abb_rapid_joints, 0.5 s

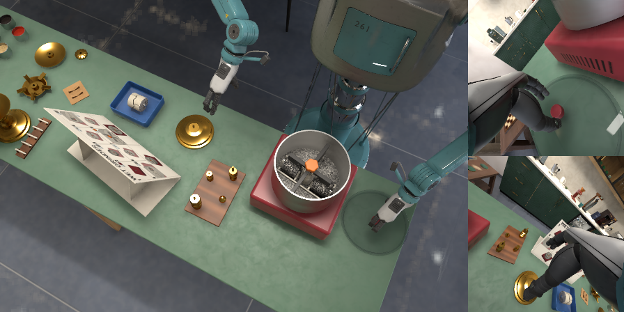R joints 80 75 -93 127 41 -68 76, 432 -333 322, 0 -1 -100, 97 -23 0, 96, tips 16 -12 123, 21 106 124, 4 107 125. L joints 20 38 -43 82 27 -37 22, 466 268 67, 0 0 -100, -97 24 0, 56, tips 15 -11 124, 21 -82 125, 4 -82 125. Torso joints 437. Base. Camera 987 14 1360, -35 -20 -92, -47 88 -2
T_ROB_R: MoveAbsJ [79.5,74.8,-92.5,126.6,41.5,-67.8,76.4], vmax, fine, tool0;
T_ROB_R: g_MoveTo 96.0;
T_ROB_R: Set_thumb [15.6,-12.3,122.9];
T_ROB_R: Set_index [20.7,106.0,124.1];
T_ROB_R: Set_middle [4.2,106.6,125.0];
T_ROB_L: MoveAbsJ [19.5,38.2,-43.1,82.0,27.2,-37.4,22.4], vmax, fine, tool0;
T_ROB_L: g_MoveTo 55.7;
T_ROB_L: Set_thumb [14.8,-11.5,124.2];
T_ROB_L: Set_index [20.9,-82.4,125.2];
T_ROB_L: Set_middle [4.0,-81.9,124.7];
Set_torso [437.0];
Set_base [0.0,0.0,0.0];

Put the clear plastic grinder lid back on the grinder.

T_ROB_R: MoveAbsJ [79.5,75.0,-92.5,126.7,41.5,-67.8,76.3], vmax, fine, tool0;
T_ROB_R: Set_thumb [15.7,-12.5,123.4];
T_ROB_R: Set_index [20.9,105.7,124.6];
T_ROB_R: Set_middle [4.3,106.1,124.8];
T_ROB_L: MoveAbsJ [20.2,35.0,-44.5,74.0,27.4,-31.9,20.0], vmax, fine, tool0;
T_ROB_L: g_MoveTo 55.4;
T_ROB_L: Set_thumb [14.9,-12.0,124.2];
T_ROB_L: Set_index [21.0,-81.8,125.1];
T_ROB_L: Set_middle [4.0,-81.6,124.7];
Set_base [0.1,-0.1,0.0];
